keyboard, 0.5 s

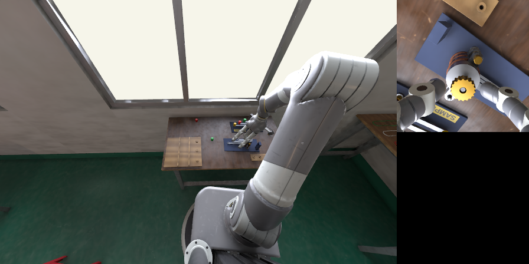R 346 721 497, 0 100 0, -86 0 -51, 42, tips 0 -34 175, 30 124 157, 0 32 178, -30 124 157. Base. Camera 1595, 0 81 59, 100 0 0

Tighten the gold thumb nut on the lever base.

> q3 x15 thumb 0 10 0 middle 0 -10 0
